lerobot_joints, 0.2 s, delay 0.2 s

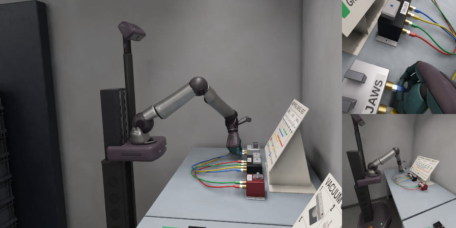R joints -3 59 46 84 115 -74 -5, 559 218 25, 30 25 -92, -17 -94 -31, 0, tips 14 35 105, 18 57 108, 7 45 63, -11 43 56, -22 42 50. Torso joints 688. Base. Camera 602 -1560 510, -24 96 -13, 97 23 -5
{"j1.pos": -3.2, "j2.pos": 58.9, "j3.pos": 45.9, "j4.pos": 83.6, "j5.pos": 115.5, "j6.pos": -73.6, "j7.pos": -4.8, "grip.pos": 0, "thumb_x.pos": 14.2, "thumb_y.pos": 35.5, "thumb_z.pos": 105.1, "index_x.pos": 18.4, "index_y.pos": 56.9, "index_z.pos": 108.4, "middle_x.pos": 6.6, "middle_y.pos": 44.7, "middle_z.pos": 62.9, "ring_x.pos": -10.5, "ring_y.pos": 42.9, "ring_z.pos": 55.5, "little_x.pos": -22.2, "little_y.pos": 42.2, "little_z.pos": 50.3, "t1.pos": 688.3, "forward.pos": 0.0, "left.pos": 0.0, "turn_left.pos": 0.0}

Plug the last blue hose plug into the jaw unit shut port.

{"j1.pos": -4.1, "j2.pos": 60.1, "j3.pos": 45.7, "j4.pos": 79.9, "j5.pos": 116.4, "j6.pos": -75.4, "j7.pos": -5.4, "grip.pos": 0, "thumb_x.pos": 20.2, "thumb_y.pos": 51.9, "thumb_z.pos": 93.9, "index_x.pos": 23.4, "index_y.pos": 35.3, "index_z.pos": 93.3, "middle_x.pos": 6.6, "middle_y.pos": 45.2, "middle_z.pos": 62.3, "ring_x.pos": -10.7, "ring_y.pos": 43.1, "ring_z.pos": 55.2, "little_x.pos": -21.8, "little_y.pos": 42.2, "little_z.pos": 50.4, "t1.pos": 688.3, "forward.pos": 0.2, "left.pos": 0.0, "turn_left.pos": 0.0}
